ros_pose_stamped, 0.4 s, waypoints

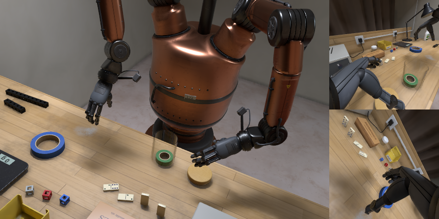R 476 -154 919, -7 -9 -99, 100 6 -8, 80, tips 13 -13 102, 17 78 106, 3 80 105, -10 77 102. L 422 194 890, -15 -71 -69, -96 28 -8, 81, tips 13 22 96, 18 -101 97, 3 -101 98, -11 -102 95. Camera 1144 315 1562, -75 -28 -60, -42 90 11
right_pose: {position: {x: 0.4763, y: -0.1538, z: 0.9189}, orientation: {x: 0.683, y: 0.728, z: -0.058, w: 0.003}}
right_gripper: {position: 0.0797}
right_thumb: {thumb_x: 0.0127, thumb_y: -0.0131, thumb_z: 0.1022}
right_index: {index_x: 0.0174, index_y: 0.0782, index_z: 0.1057}
right_middle: {middle_x: 0.0032, middle_y: 0.0803, middle_z: 0.1052}
right_ring: {ring_x: -0.0102, ring_y: 0.0772, ring_z: 0.1023}
left_pose: {position: {x: 0.4222, y: 0.1942, z: 0.8898}, orientation: {x: 0.536, y: -0.746, z: 0.265, w: 0.293}}
left_gripper: {position: 0.0806}
left_thumb: {thumb_x: 0.0132, thumb_y: 0.0222, thumb_z: 0.0962}
left_index: {index_x: 0.0178, index_y: -0.1007, index_z: 0.0969}
left_middle: {middle_x: 0.0031, middle_y: -0.1011, middle_z: 0.0981}
left_ring: {ring_x: -0.0108, ring_y: -0.1022, ring_z: 0.0951}

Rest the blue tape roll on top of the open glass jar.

right_pose: {position: {x: 0.4935, y: -0.2097, z: 0.8944}, orientation: {x: 0.713, y: 0.700, z: -0.035, w: 0.003}}
right_gripper: {position: 0.0490}
right_thumb: {thumb_x: 0.0128, thumb_y: 0.0094, thumb_z: 0.1050}
right_index: {index_x: 0.0174, index_y: 0.0683, index_z: 0.1056}
right_middle: {middle_x: 0.0032, middle_y: 0.0675, middle_z: 0.1053}
right_ring: {ring_x: -0.0101, ring_y: 0.0654, ring_z: 0.1022}
left_pose: {position: {x: 0.4196, y: 0.2201, z: 0.9084}, orientation: {x: 0.506, y: -0.818, z: 0.183, w: 0.204}}
left_thumb: {thumb_x: 0.0126, thumb_y: 0.0232, thumb_z: 0.0962}
left_index: {index_x: 0.0179, index_y: -0.1013, index_z: 0.0974}
left_middle: {middle_x: 0.0030, middle_y: -0.1011, middle_z: 0.0980}
left_ring: {ring_x: -0.0108, ring_y: -0.1022, ring_z: 0.0950}
